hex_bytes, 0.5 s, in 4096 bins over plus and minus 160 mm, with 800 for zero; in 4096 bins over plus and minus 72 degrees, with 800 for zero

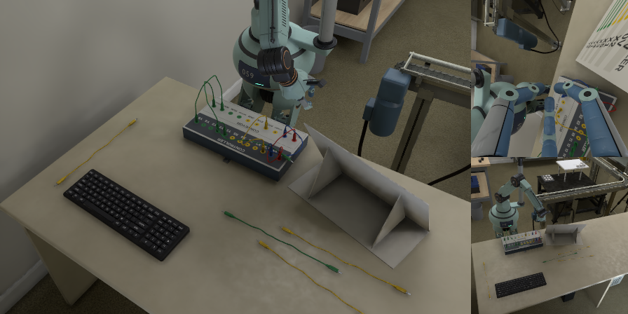R 219 868 1105, 47 80 38, -62 61 -49, 19, tips 0 -18 147, 15 8 146, -15 9 147. Base. Camera 1147, 0 71 70, 100 0 0

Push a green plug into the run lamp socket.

80AA557837C99EAAA7DE2800800800800800800800800800800800800
